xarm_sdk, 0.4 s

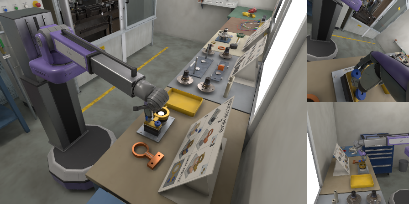R 675 -39 960, 1 0 -100, -66 75 0, 22, tips 15 30 121, 24 67 122, 6 66 122, -8 28 65, -17 31 56. Camera 1012 -617 1594, -37 69 -62, 86 51 4
arm.set_servo_cartesian([675.4, -38.6, 960.1, -179.8, 0.3, -138.8])
arm.set_gripper_position(198)
arm.move_thumb(15.0, 29.7, 121.3)
arm.move_index(23.6, 66.6, 122.5)
arm.move_middle(6.3, 66.1, 122.1)
arm.move_ring(-7.8, 27.8, 64.6)
arm.move_little(-17.0, 30.6, 56.3)

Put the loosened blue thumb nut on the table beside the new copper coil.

arm.set_servo_cartesian([675.0, -38.8, 965.5, -179.9, 0.1, -138.7])
arm.set_gripper_position(62)
arm.move_thumb(16.2, 45.3, 116.3)
arm.move_index(22.4, 58.3, 120.6)
arm.move_middle(6.1, 57.6, 119.2)
arm.move_ring(-8.0, 27.8, 64.4)
arm.move_little(-16.7, 30.6, 56.7)
